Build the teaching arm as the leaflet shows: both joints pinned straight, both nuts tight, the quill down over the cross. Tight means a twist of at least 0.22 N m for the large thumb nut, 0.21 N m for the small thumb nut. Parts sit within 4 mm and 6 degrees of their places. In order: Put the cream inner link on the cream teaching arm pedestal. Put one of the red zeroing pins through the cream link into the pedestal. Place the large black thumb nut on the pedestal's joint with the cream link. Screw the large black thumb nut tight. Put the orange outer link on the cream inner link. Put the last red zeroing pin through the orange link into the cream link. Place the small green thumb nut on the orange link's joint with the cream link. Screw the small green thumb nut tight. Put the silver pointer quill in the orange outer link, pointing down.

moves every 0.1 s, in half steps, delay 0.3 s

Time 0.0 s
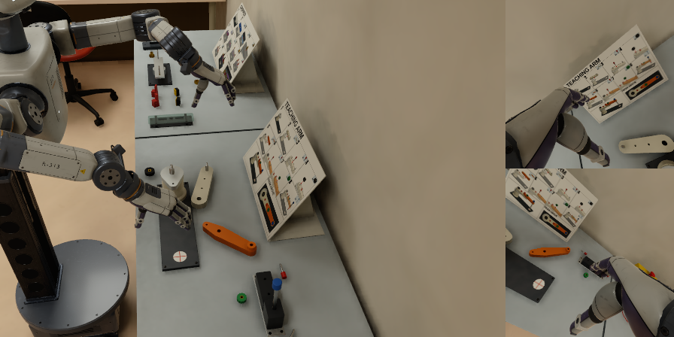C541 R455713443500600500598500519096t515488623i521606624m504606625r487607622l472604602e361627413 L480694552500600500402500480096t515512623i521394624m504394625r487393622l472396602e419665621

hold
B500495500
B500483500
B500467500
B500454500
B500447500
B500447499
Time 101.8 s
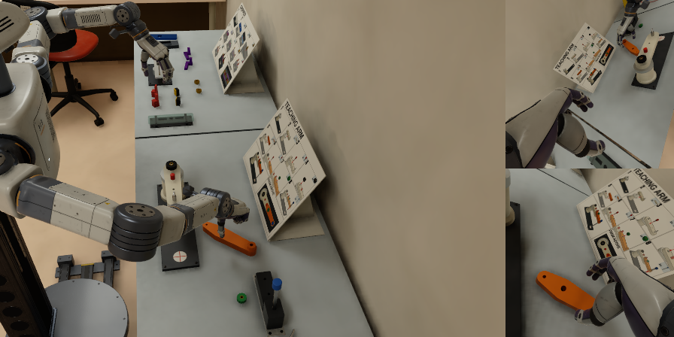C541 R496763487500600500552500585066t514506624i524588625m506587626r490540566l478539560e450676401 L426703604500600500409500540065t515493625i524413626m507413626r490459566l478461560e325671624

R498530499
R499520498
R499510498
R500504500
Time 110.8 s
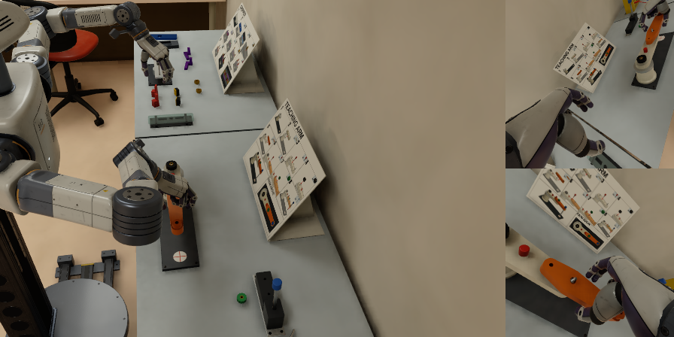C541 R456742486500600498598500521056t516511625i524582625m506582626r490540564l478540558e451667405 L426703604500600500409500540065t515493625i524413626m507413626r490459566l478461560e325671624

R500434500l500499501e491456492
R500456500
hold
R500500500
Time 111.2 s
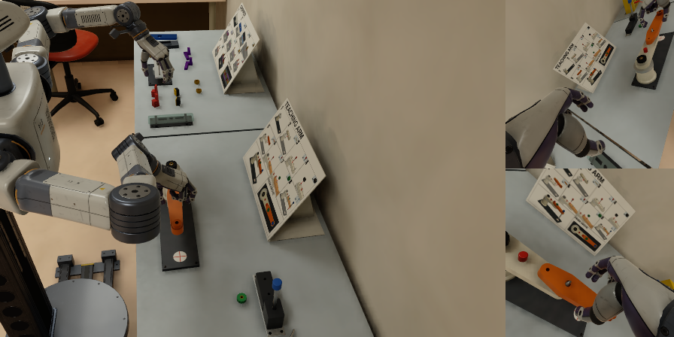C541 R456734486501600498598500520056t516511625i524582625m506582626r490540566l479540559e450663403 L426703604500600500409500540065t515493625i524413626m507413626r490459566l478461560e325671624

hold
hold
Rt499497500i499504501m500495498
Rt500490501i497511501m499481489
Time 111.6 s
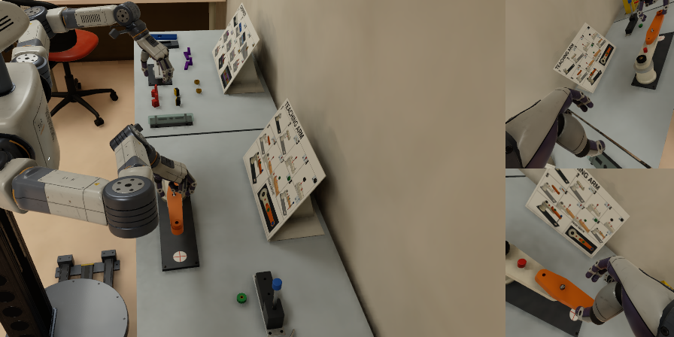C541 R456729486501600498598500520056t516511625i524582625m506582626r490540566l479539560e449659403 L426703604500600500409500540065t515493625i524413626m507413626r490459566l478461560e325671624

Rt500483500i495517500m499468472
Rt500481498i494515498m500469461
Ri495511497m501483464
Rt500493498
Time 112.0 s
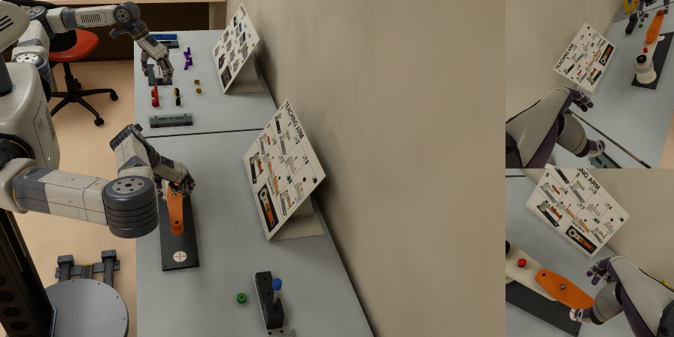C541 R456729486500600498598500521060t515504625i522591627m505568618r490540566l479539560e450659403 L426703604500600500409500540065t515493625i524413626m507413626r490459566l478461560e325671624

Rm501499491
Ri499501500
hold
Rm500500499
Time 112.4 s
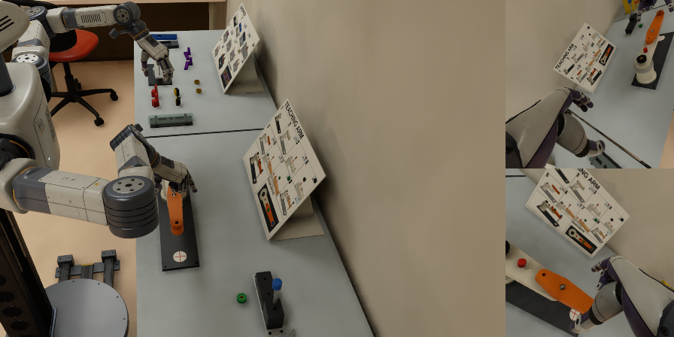C541 R456729486500600498598500521071t515488623i516605624m506544577r490540566l479539560e450659403 L426703604500600500409500540065t515493625i524413626m507413626r490459566l478461560e325671624

R505500494501500502500t500511502i500495502
R530502466505504503500t500516500i500488501
R559506437509510502500t500516497i500488501
R571508421511512501500t500511492i500489495e452514408
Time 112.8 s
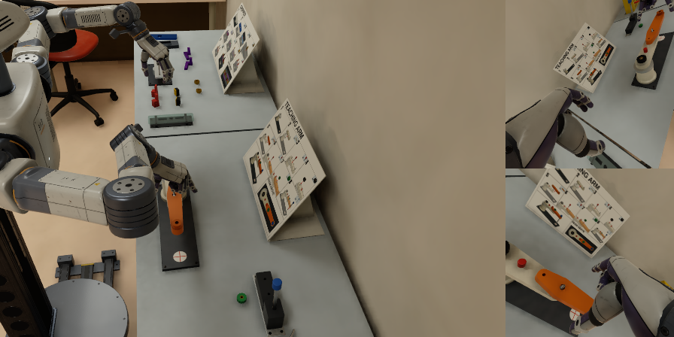C541 R456729486500600498598500521072t515488623i515605624m507543575r490540566l479539560e450659403 L426703604500600500409500540065t515493625i524413626m507413626r490459566l478461560e325671624

R572508419511512501500t501512484i500489487e448510415
R572508419511512501500t501511486i501488483e447514424
R571512421511514503500t500512491i501489488e450518435
R571510421511514501500t500510497i501490495e452516443
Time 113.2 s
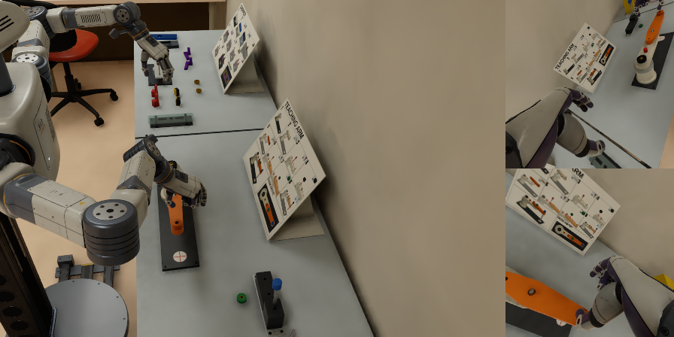C541 R468730473499600504599501514042t516508618i515588623m506543574r490540566l479539560e443662388 L426703604500600500409500540065t515493625i524413626m507413626r490459566l478461560e325671624

R573510421511512501500t500505499i501490499e458514454
R573508423511512501500i501495500e465510464
R570508426510512499500i500497500e471510473
R568510426510512499500i500499500e474512476
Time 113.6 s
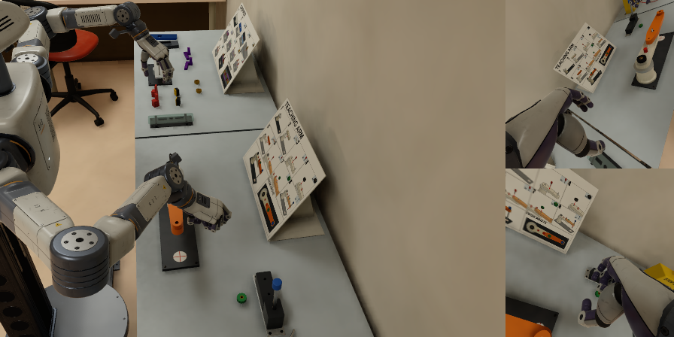C541 R484732457498599512600502504021t516523607i517573608m506543574r490540566l479539560e432665374 L426703604500600500409500540065t515493625i524413626m507413626r490459566l478461560e325671624

R568512424510514499500t501503500e480510483
R569512422512514499500t500501500i500497499r500500499l500500499e486506489
R571510423512512499500t500503500i500499500r500500501l500501500
R571510423510512499500i500498499m500500499r500500499l500501499
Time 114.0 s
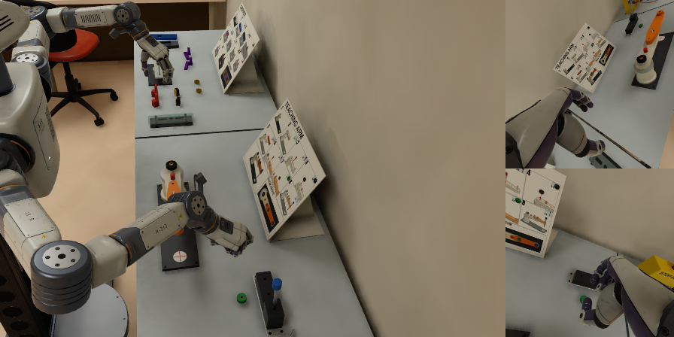C541 R500734441498598520600503496018t516523606i517568608m506543574r490540566l479539560e426667367 L426703604500600500409500540065t515493625i524413626m507413626r490459566l478461560e325670624

R569510424510514497500i500501500m499500500r500500501l501500500
R569510422510514497500
R568512420510512499500m500500501
R570520419510512499500
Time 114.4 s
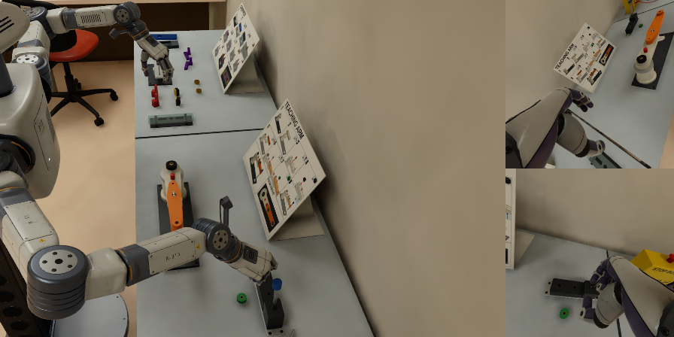C541 R513736426500596528599503488014t517526606i517567607m506543574r490540566l478539559e424669366 L426703604500600500409500540065t515493625i524413626m507413626r490459566l478461560e325671624

R569534424510514497500i499502501e528520525
R557556438510514497500
R540576451510512497500r500500499
R521592471510512497500
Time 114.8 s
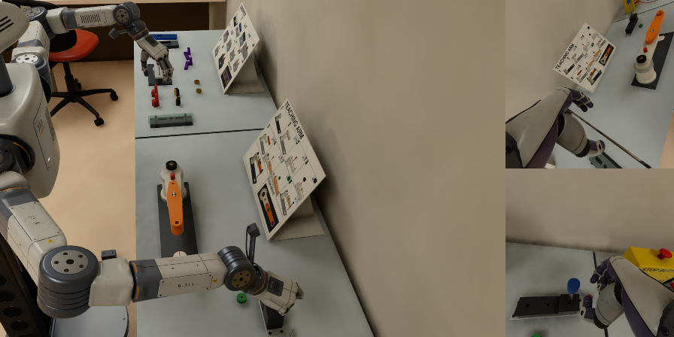C541 R529739409504594535598504479014t517527606i517567607m506543574r490540567l479539559e427672368 L426703604500600500409500540065t515493625i524413626m507413626r490459566l478461560e325671624

R509600487509514495500
R502598499507510496500
R501584504
R499552504
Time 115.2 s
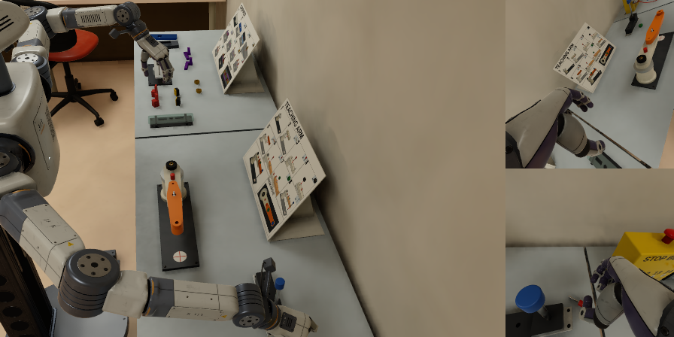C541 R539756399510590542595504469014t517527606i517568608m506543575r490540566l479539559e433682374 L426703604500600500409500540065t515493625i524413626m507413626r490459566l478461560e325670624

R499518502
R500500500
hold
R500504500
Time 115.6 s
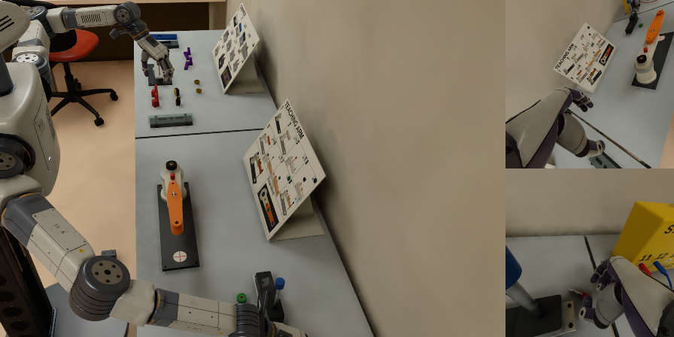C541 R539771399512589544594504466014t517527606i517568608m506543575r490540566l479539559e434693379 L427703604500600500409500540065t515493625i524413626m507413626r490459566l478461560e325670624

R501526502
R499546504501502502500
R499546504e509528522
R501534502e506520519
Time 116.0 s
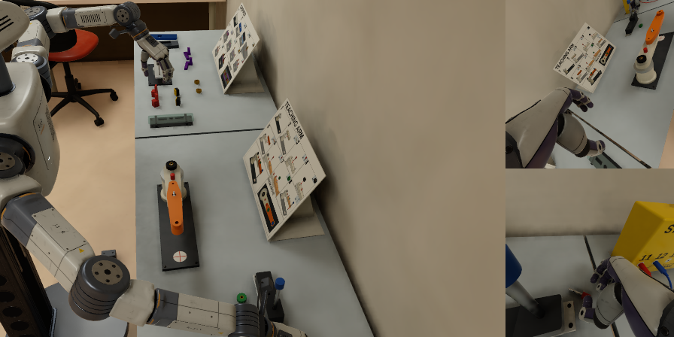C541 R539771399512589544594504466014t517527606i517568608m506543575r490540566l479539559e435693380 L426703604500600500409500540065t515493625i524413626m507413626r490459566l478461560e325670624

R501518502
hold
hold
R500500500
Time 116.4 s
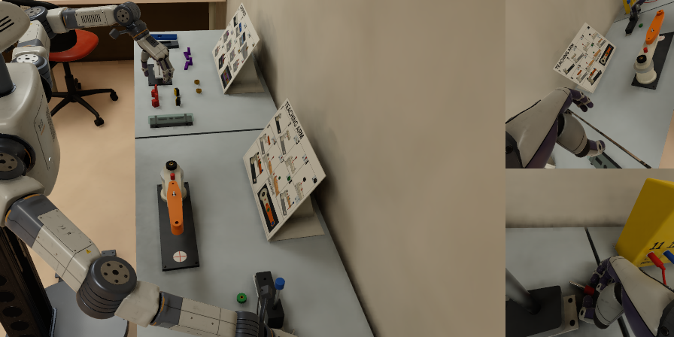C541 R539780400512589544594505465014t517527606i517568608m506543575r490540566l479539559e436699384 L426703604500600500409500540065t515493625i524413626m507413626r490459566l478461560e325671624

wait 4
R502500501
hold
hold
hold
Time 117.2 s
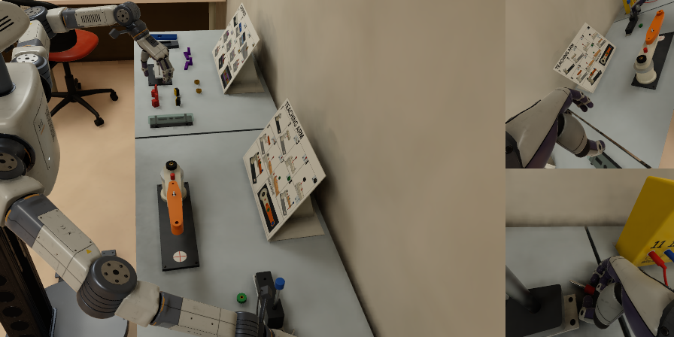C541 R539780400512589544594504465014t517527606i517568608m506543575r490540566l479539559e436699384 L426703604500600500409500540065t515493625i524413626m507413626r490459566l478461560e325671624

Rt501505500i501495500
hold
Ri501495500
Ri500495500
Rt500501500i500495500
Rt500501500i500495500
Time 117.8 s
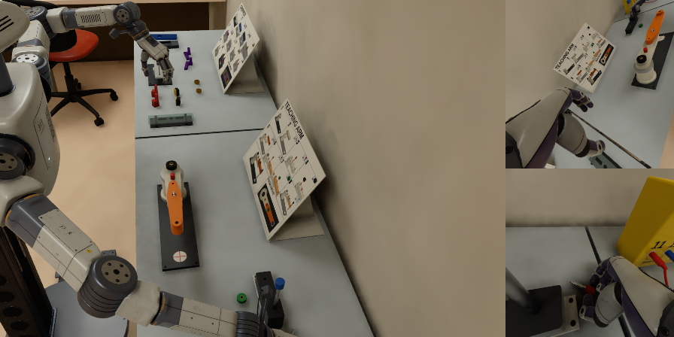C541 R539780400512589544594505465009t517530606i518564608m506543575r490540566l479539559e436700385 L426703604500600500409500540065t515493625i524413626m507413626r490459566l478461560e325671624

Rt500502500i500499500
Rt500501499i500498499m500500499
Rt501502498i501497498m500500497r500500497l500500498
hold
